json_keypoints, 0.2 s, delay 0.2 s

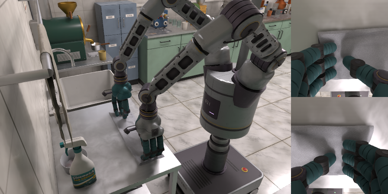R 694 -224 890, 0 1 -100, 0 -100 -1, 14, tips 0 -23 233, 37 20 235, 0 19 235, -37 20 235. L 693 148 890, 1 -1 -100, -1 -100 1, 14, tips 0 23 232, 37 -19 235, 0 -20 234, -37 -20 234. Camera 1034 856 1695, -36 -78 -52, -91 42 0
{"right": {"points": [694.0, -225.3, 1010.2, 694.2, -206.7, 890.5, 694.2, -241.0, 890.0], "thumb": [0.0, -23.5, 232.7], "index": [36.8, 20.0, 234.7], "middle": [0.0, 19.1, 234.6], "ring": [-36.8, 19.9, 234.6]}, "left": {"points": [692.4, 149.1, 1009.6, 692.9, 130.9, 889.8, 693.2, 165.0, 889.5], "thumb": [0.0, 22.9, 231.9], "index": [36.8, -19.0, 234.5], "middle": [0.0, -19.5, 234.4], "ring": [-36.8, -19.8, 234.3]}}

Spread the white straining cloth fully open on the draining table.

{"right": {"points": [693.7, -234.0, 1005.4, 693.3, -219.0, 885.3, 693.3, -249.9, 885.5], "thumb": [0.0, -19.5, 230.7], "index": [36.9, 20.0, 234.5], "middle": [0.0, 20.1, 235.0], "ring": [-36.9, 19.9, 234.7]}, "left": {"points": [691.7, 157.2, 1003.9, 691.8, 141.2, 883.8, 692.0, 174.0, 884.0], "thumb": [0.0, 19.9, 230.9], "index": [36.9, -19.9, 234.9], "middle": [0.0, -19.8, 234.6], "ring": [-36.9, -21.4, 235.5]}}
